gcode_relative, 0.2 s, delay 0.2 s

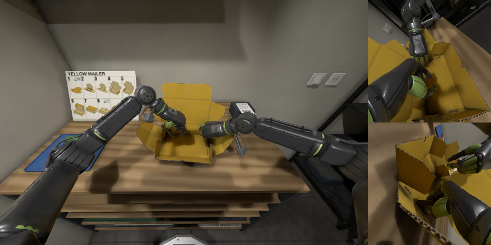R 536 -119 39, 50 2 -87, 2 100 3, 0, tips 15 38 124, 21 51 125, 4 50 125, -13 48 122, -27 85 109. L 497 29 104, 1 -1 -100, -10 100 -1, 10, tips 15 -29 123, 16 -64 124, 7 -43 72, -10 -40 64, -21 -39 58. Base. Head 0 40. Camera 106 -1 502, 77 0 -64, 0 -100 0

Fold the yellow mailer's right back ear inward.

T2 G91 G1 X-14.3 Y34.4 Z4.8 A0.0 B0.0 C-2.2 S20.5
T2 M100 (middle) 0.0 -1.1 0.3
